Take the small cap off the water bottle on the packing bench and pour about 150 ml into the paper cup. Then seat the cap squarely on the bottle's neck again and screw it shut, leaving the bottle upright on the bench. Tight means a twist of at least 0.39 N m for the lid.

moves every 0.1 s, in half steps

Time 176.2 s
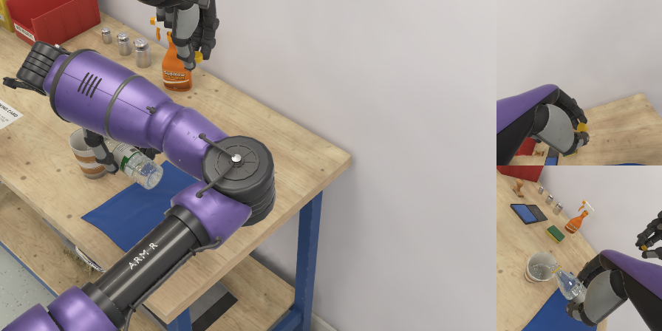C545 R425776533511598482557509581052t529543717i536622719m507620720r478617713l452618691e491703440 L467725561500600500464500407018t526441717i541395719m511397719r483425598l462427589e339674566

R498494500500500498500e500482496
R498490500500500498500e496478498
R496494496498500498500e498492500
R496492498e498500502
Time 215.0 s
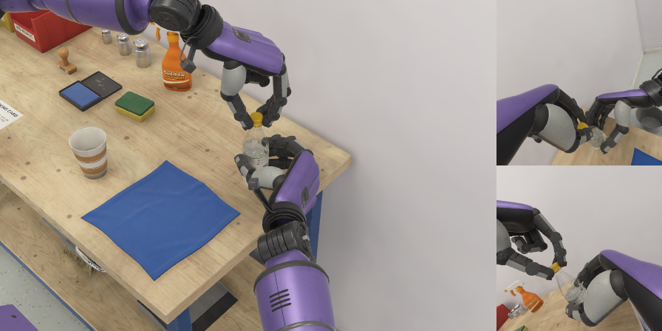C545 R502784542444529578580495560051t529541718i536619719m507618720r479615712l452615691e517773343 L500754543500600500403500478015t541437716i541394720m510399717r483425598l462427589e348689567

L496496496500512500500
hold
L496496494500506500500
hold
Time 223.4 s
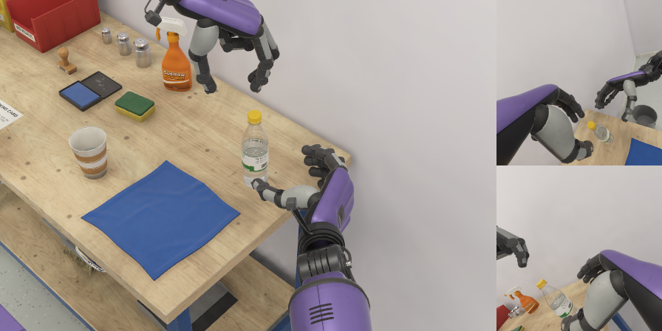C545 R518776521443530576579497561120t526509717i537655719m507655719r478656712l452658691e522745322 L488731544500600500401500483070t527466718i542370719m511369719r483429615l463432604e338679570

hold
hold
hold
hold
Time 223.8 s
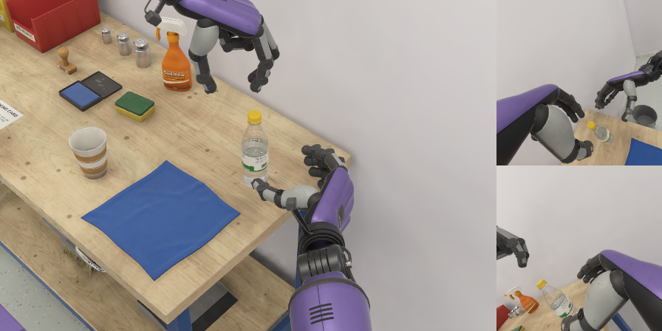C545 R518776521443530576579497561120t526509717i537655719m507655719r478656712l452658691e522745322 L488731544500600500401500483070t527466718i542370719m511369719r483429615l463432604e338679570

hold
hold
hold
hold
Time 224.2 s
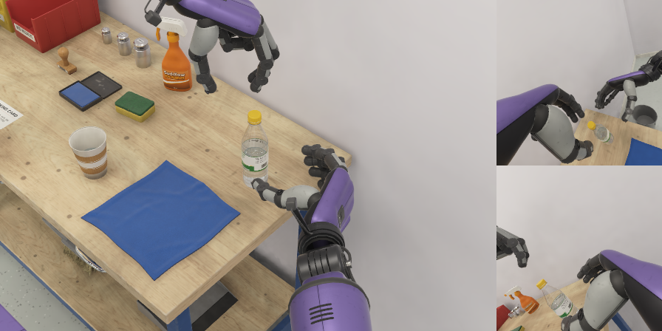C545 R518776521443530576579497561120t526509717i537655719m507655719r478656712l452658691e522745322 L488731544500600500401500483070t527466718i542370719m511369719r483429615l463432604e338679570

done
